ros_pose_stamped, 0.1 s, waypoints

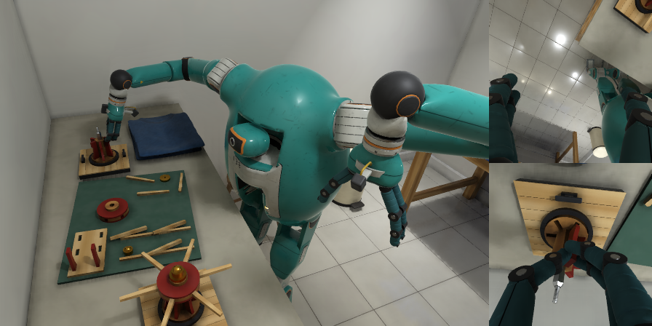R 257 -596 122, 26 -19 -95, 36 93 -9, 0, tips 0 -7 145, 12 1 144, -12 10 146. L 271 368 367, 0 0 -100, 0 -100 0, 126, tips 0 75 145, 12 -74 147, -12 -74 147. Base. Camera 769 502 792, -63 -53 -57, -66 75 4
right_pose: {position: {x: 0.2568, y: -0.5957, z: 0.1218}, orientation: {x: 0.176, y: 0.970, z: -0.073, w: 0.149}}
right_gripper: {position: 0.0000}
right_thumb: {thumb_x: 0.0000, thumb_y: -0.0070, thumb_z: 0.1447}
right_index: {index_x: 0.0115, index_y: 0.0012, index_z: 0.1443}
right_middle: {middle_x: -0.0115, middle_y: 0.0095, middle_z: 0.1460}
left_pose: {position: {x: 0.2707, y: 0.3680, z: 0.3667}, orientation: {x: 1.000, y: 0.000, z: 0.001, w: 0.000}}
left_gripper: {position: 0.1261}
left_thumb: {thumb_x: 0.0000, thumb_y: 0.0752, thumb_z: 0.1454}
left_index: {index_x: 0.0115, index_y: -0.0740, index_z: 0.1466}
left_middle: {middle_x: -0.0115, middle_y: -0.0740, middle_z: 0.1466}
base: {forward: 0.0000, left: 0.0000, turn_left: 0.000}

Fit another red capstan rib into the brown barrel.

right_pose: {position: {x: 0.2563, y: -0.5959, z: 0.1164}, orientation: {x: 0.176, y: 0.970, z: -0.072, w: 0.150}}
right_thumb: {thumb_x: 0.0000, thumb_y: 0.0013, thumb_z: 0.1412}
right_index: {index_x: 0.0115, index_y: -0.0035, index_z: 0.1423}
right_middle: {middle_x: -0.0115, middle_y: -0.0014, middle_z: 0.1415}
left_pose: {position: {x: 0.2713, y: 0.3681, z: 0.3667}, orientation: {x: 1.000, y: 0.001, z: 0.001, w: 0.000}}
base: {forward: -0.0001, left: 0.0002, turn_left: 0.000}
